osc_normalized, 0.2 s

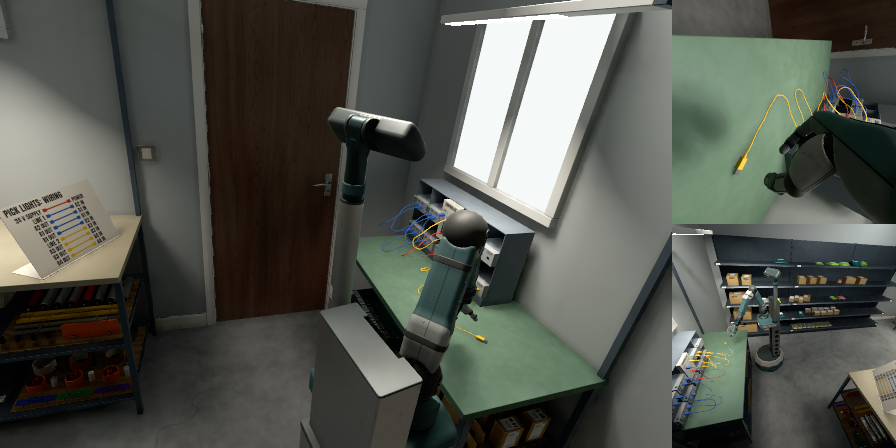R 525 243 135, 65 -27 -71, 15 96 -23, 21, tips 15 22 124, 15 72 125, 7 44 74. Base. Camera -440 -445 918, 45 79 -41, 89 -45 10

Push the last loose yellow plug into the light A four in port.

[0.076, -0.014, -0.008, 0.147, 0.120, -0.236, 0.56, 0.000, 0.000, 0.000, 0.000, 0.000, 0.000, 0.000, 0.000, 0.000, 0.000, 0.000, 0.000]
